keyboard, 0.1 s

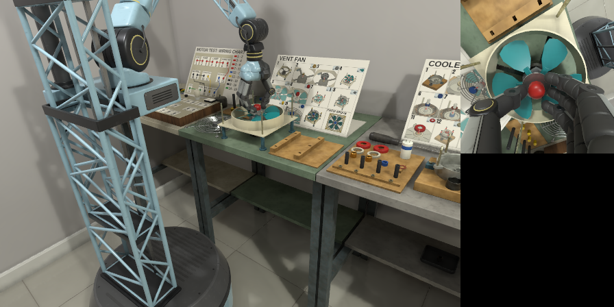R 73 393 1203, -1 100 -1, -96 -1 -30, 38, tips 0 -31 176, 30 21 176, 0 30 178, -30 20 176. Camera 1322, -4 45 89, 100 8 0

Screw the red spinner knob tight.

> f1 s1 q10 z7 thumb 0 1 0 index 0 1 0 middle 0 -2 0 ring 0 1 0
